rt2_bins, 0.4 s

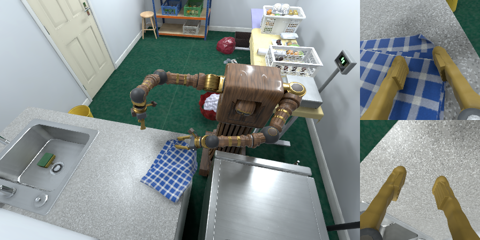R 401 -580 1057, 8 -12 -99, 82 57 0, 40. L 411 -367 935, -3 -90 -44, -100 3 0, 37. Camera 876 -213 1796, -58 -17 -79, -23 97 -4

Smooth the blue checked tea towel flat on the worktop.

0 128 128 128 128 128 128 152 128 128 124 129 127 127 168
